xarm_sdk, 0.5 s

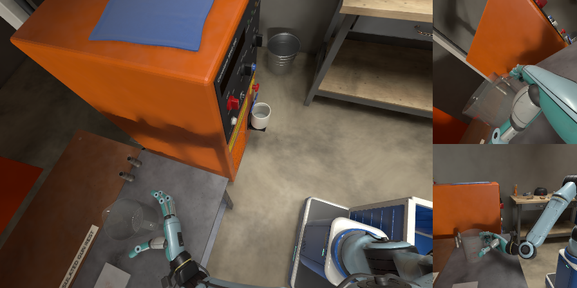R 1000 143 930, 99 8 -10, 8 -100 1, 114, tips 18 -37 132, 25 148 131, 5 148 133, -15 148 129, -35 144 105. Camera 688 47 1581, 24 -31 -92, -93 -34 -13
arm.set_servo_cartesian([999.9, 143.3, 930.5, 174.9, -84.1, 9.6])
arm.set_gripper_position(850)
arm.move_thumb(17.6, -36.5, 131.9)
arm.move_index(25.0, 147.9, 131.4)
arm.move_middle(4.5, 147.6, 133.4)
arm.move_ring(-14.7, 148.2, 128.6)
arm.move_little(-34.8, 143.8, 105.3)

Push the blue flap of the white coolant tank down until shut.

arm.set_servo_cartesian([889.9, 127.9, 940.1, 165.4, -83.7, 19.4])
arm.move_thumb(17.5, -36.4, 131.8)
arm.move_index(25.0, 147.7, 131.5)
arm.move_middle(4.6, 147.6, 133.4)
arm.move_ring(-14.6, 148.2, 128.5)
arm.move_little(-34.5, 144.0, 105.1)
